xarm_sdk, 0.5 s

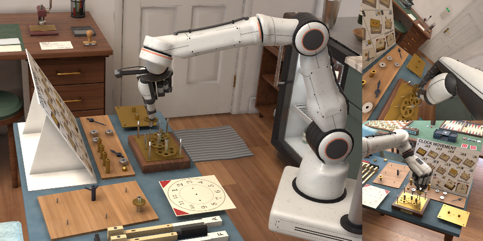R 600 107 136, -10 -11 -99, 50 -87 4, 0, tips 22 52 177, 23 80 179, 9 63 92, -15 60 81, -31 59 74. Base. Camera 70 1614 913, 25 -86 -45, -95 -31 7
arm.set_servo_cartesian([600.4, 106.9, 136.0, 177.5, 8.2, 29.5])
arm.set_gripper_position(0)
arm.move_thumb(21.5, 52.3, 176.7)
arm.move_index(22.9, 80.1, 178.6)
arm.move_middle(9.2, 63.0, 91.9)
arm.move_ring(-14.6, 60.0, 81.3)
arm.move_little(-30.9, 58.9, 73.7)
base.move(0.0, 0.0, 0.0)

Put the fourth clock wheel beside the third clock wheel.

arm.set_servo_cartesian([602.9, 107.0, 131.4, 177.5, 8.2, 29.5])
arm.move_thumb(22.1, 60.0, 174.6)
arm.move_index(23.9, 72.8, 176.5)
arm.move_middle(9.1, 62.3, 92.2)
arm.move_ring(-14.8, 60.3, 80.9)
arm.move_little(-30.1, 58.6, 74.2)
base.move(-0.1, 0.1, 0.0)
